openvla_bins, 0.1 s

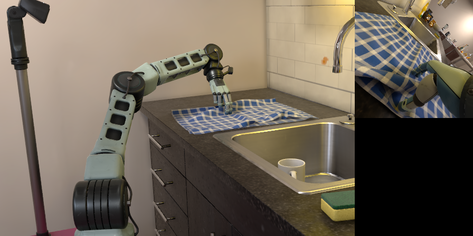R 176 -32 1839, 7 97 22, 26 20 -95, 69, tips 13 -3 104, 20 77 106, 5 79 105, -8 34 56, -18 33 50. Camera 1328, -6 -97 -23

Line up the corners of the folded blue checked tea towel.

128 128 129 128 128 128 253 128 127 128 128 129 128 128 129 128 128 128 128 128 128 128
